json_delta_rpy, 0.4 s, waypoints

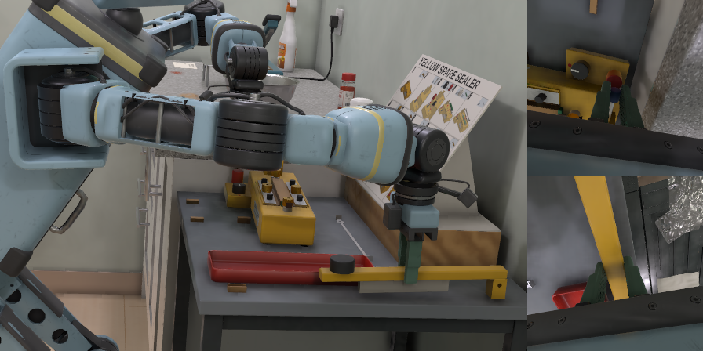R 628 -330 43, 4 0 -100, 5 -100 0, 25. L 390 185 87, 0 0 -100, 0 100 0, 14. Base. Camera 217 -1636 536, 12 96 -25, 99 -10 9

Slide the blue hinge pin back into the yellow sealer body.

{"right": {"position": {"x": -0.5, "y": 0.0, "z": -10.6}, "rotation": {"roll": 0.0, "pitch": -0.3, "yaw": 0.3}, "grip": 0.00}, "left": {"position": {"x": -0.2, "y": 0.1, "z": 0.0}, "rotation": {"roll": 0.0, "pitch": -0.1, "yaw": -0.3}, "grip": 0.00}, "base": {"forward": 0.2, "left": -0.1, "turn_left": 0.0}}
